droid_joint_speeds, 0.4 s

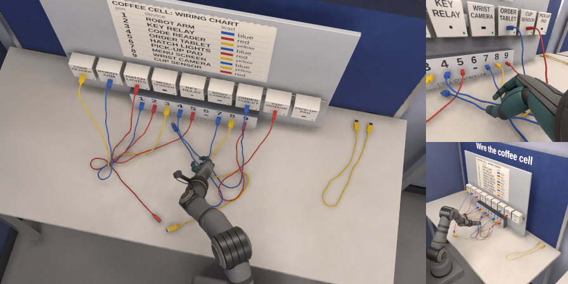R joints -27 35 11 110 67 -39 15, 543 256 50, 51 50 -71, 71 -71 1, 8, tips 13 25 105, 13 55 105, 6 37 62. Torso joints 508. Base. Camera -36 83 1755, 36 7 -93, 20 -98 0

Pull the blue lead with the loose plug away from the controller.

[0.08, -0.04, -0.01, 0.13, -0.31, 0.06, 0.21, 1.00, 0.001, 0.015, -0.006, 0.003, -0.016, -0.004, 0.000, 0.000, 0.000, 0.000, 0.000, 0.000, 0.000]
